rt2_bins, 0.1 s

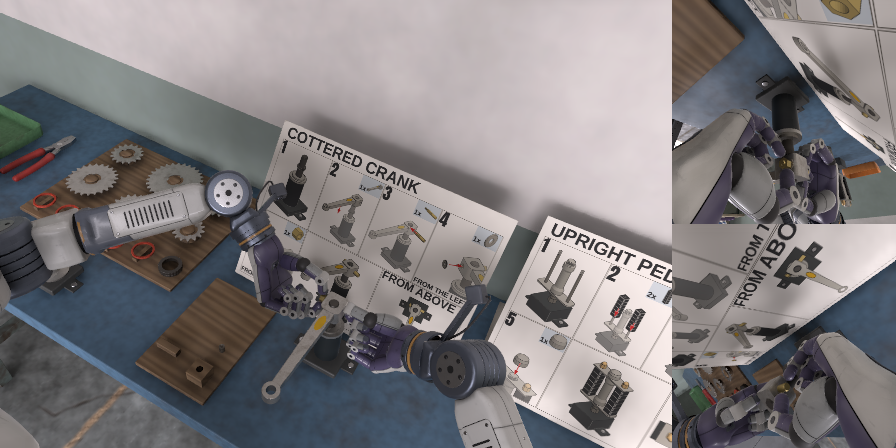R 563 -33 126, -1 100 0, 38 0 -92, 8, tips 17 31 106, 18 64 108, 7 44 74, -10 40 65, -21 39 59. L 563 -4 128, -3 -100 -2, 26 -3 97, 7, tips 18 -31 107, 18 -63 108, 7 -43 74, -9 -40 64, -22 -39 58. Base. Camera 109 -196 775, 66 28 -70, 48 -87 10

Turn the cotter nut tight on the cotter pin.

0 128 128 128 128 128 128 234 128 128 128 128 128 128 128 128 128 128 128 128 128 128 128 128 128 128 128 128 128 237 128 128 128 128 128 128 128 128 128 128 128 128 128 128 129 128 128 128
